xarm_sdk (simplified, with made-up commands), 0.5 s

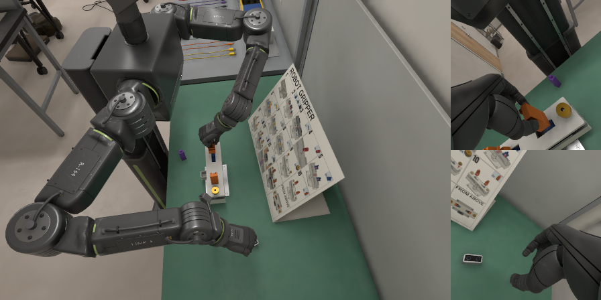R 358 -442 202, 0 0 -100, 100 1 0, 19, tips 13 17 104, 13 62 105, 5 37 62, -9 34 55, -18 32 50. L 231 -106 181, 0 0 -100, 98 18 0, 10, tips 12 -24 104, 12 -55 105, 6 -37 52, -9 -35 47, -18 -35 43. Base. Camera 377 -622 912, -10 55 -83, 99 9 -7
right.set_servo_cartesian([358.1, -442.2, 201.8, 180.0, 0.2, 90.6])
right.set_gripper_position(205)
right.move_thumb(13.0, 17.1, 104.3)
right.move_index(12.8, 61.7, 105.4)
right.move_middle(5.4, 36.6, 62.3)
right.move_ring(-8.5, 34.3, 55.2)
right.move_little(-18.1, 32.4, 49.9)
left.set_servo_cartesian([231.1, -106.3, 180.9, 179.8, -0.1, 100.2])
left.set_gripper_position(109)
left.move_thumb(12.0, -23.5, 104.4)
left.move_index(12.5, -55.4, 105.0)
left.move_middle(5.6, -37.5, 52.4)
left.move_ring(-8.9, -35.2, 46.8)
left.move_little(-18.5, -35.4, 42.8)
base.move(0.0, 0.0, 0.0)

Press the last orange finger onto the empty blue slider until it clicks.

right.set_servo_cartesian([358.3, -442.3, 201.6, 180.0, 0.3, 90.6])
right.set_gripper_position(204)
right.move_thumb(12.9, 17.4, 104.1)
right.move_index(12.8, 61.5, 105.4)
right.move_middle(5.3, 36.1, 61.9)
right.move_little(-17.9, 32.4, 49.8)
left.set_servo_cartesian([232.1, -105.6, 174.8, 179.9, -0.1, 100.7])
left.set_gripper_position(0)
left.move_thumb(13.5, -33.4, 101.3)
left.move_index(13.9, -46.5, 102.6)
left.move_middle(5.5, -37.5, 52.3)
left.move_ring(-9.0, -35.4, 46.7)
left.move_little(-18.1, -35.4, 42.7)
